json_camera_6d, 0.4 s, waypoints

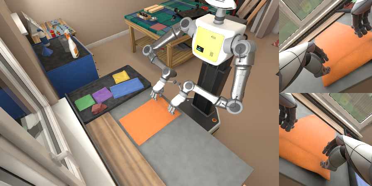R 155 39 1366, 3 72 69, -80 43 -41, 26, tips 15 30 134, 25 72 135, 7 72 135, -11 74 131. L 263 131 1266, 2 72 70, 80 -43 42, 22, tips 16 -34 133, 24 -71 135, 6 -72 135, -11 -74 131. Base. Camera 1061, -7 -69 -72
{"right": {"position": [0.155, 0.039, 1.366], "rotation": [0.596, 0.541, -0.593, -0.802, 0.430, -0.414], "gripper": 0.026, "thumb": [0.015, 0.030, 0.134], "index": [0.025, 0.072, 0.135], "middle": [0.007, 0.072, 0.135], "ring": [-0.011, 0.074, 0.131]}, "left": {"position": [0.263, 0.131, 1.266], "rotation": [-0.599, -0.547, 0.585, 0.801, -0.431, 0.417], "gripper": 0.022, "thumb": [0.016, -0.034, 0.133], "index": [0.024, -0.071, 0.135], "middle": [0.006, -0.072, 0.135], "ring": [-0.011, -0.074, 0.131]}, "base": [0.000, 0.000, 0.000]}

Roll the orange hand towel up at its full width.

{"right": {"position": [0.183, 0.024, 1.381], "rotation": [0.597, 0.542, -0.592, -0.797, 0.313, -0.517], "gripper": 0.028, "thumb": [0.015, 0.028, 0.134], "index": [0.025, 0.073, 0.135], "middle": [0.007, 0.073, 0.135], "ring": [-0.011, 0.074, 0.131]}, "left": {"position": [0.290, 0.117, 1.280], "rotation": [-0.598, -0.544, 0.589, 0.796, -0.312, 0.519], "gripper": 0.028, "thumb": [0.015, -0.029, 0.135], "index": [0.025, -0.073, 0.136], "middle": [0.006, -0.073, 0.136], "ring": [-0.011, -0.074, 0.132]}, "base": [0.000, 0.000, 0.000]}
